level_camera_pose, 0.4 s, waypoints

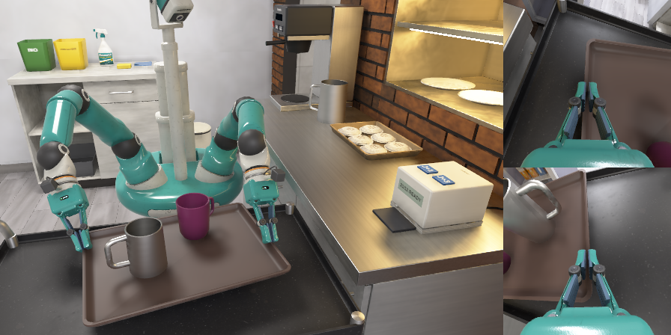R -376 515 678, 44 64 -63, -90 25 -36, 3. L 43 517 709, 18 73 -66, -91 -13 -39, 4. Camera 535, 0 43 90, 100 0 0
R406629419544564437410525464003 L511629427518573434409487461004

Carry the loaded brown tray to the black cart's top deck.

R404638419543564436410525465000 L509638424516572433408487464000
